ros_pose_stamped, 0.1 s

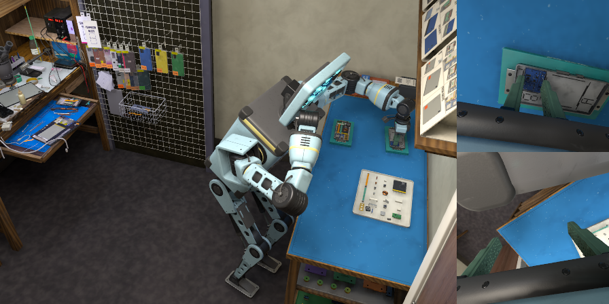R 270 -129 1148, 0 0 -100, 0 100 0, 110. L 433 572 894, 0 0 -100, -41 91 0, 28. Base. Camera 850 -1358 2329, -47 60 -65, 79 61 0
right_pose: {position: {x: 0.2695, y: -0.1290, z: 1.1483}, orientation: {x: 0.000, y: 1.000, z: 0.000, w: 0.000}}
right_gripper: {position: 0.1100}
left_pose: {position: {x: 0.4327, y: 0.5715, z: 0.8940}, orientation: {x: 0.208, y: -0.978, z: 0.001, w: 0.001}}
left_gripper: {position: 0.0284}
base: {forward: 0.0000, left: 0.0000, turn_left: 0.000}

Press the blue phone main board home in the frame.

left_pose: {position: {x: 0.4327, y: 0.5715, z: 0.8939}, orientation: {x: 0.208, y: -0.978, z: 0.001, w: 0.002}}
left_gripper: {position: 0.0269}
base: {forward: -0.0001, left: 0.0000, turn_left: 0.000}
